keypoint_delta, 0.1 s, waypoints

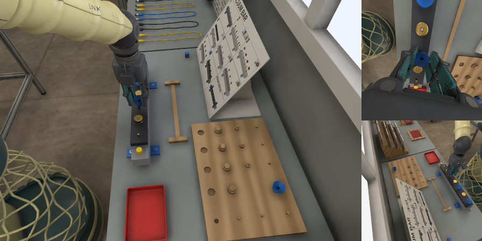R -147 532 499, 1 100 0, 100 -1 -8, 30. Camera 668, -2 80 60, 100 3 0

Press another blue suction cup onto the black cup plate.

R493511503507500500488501502
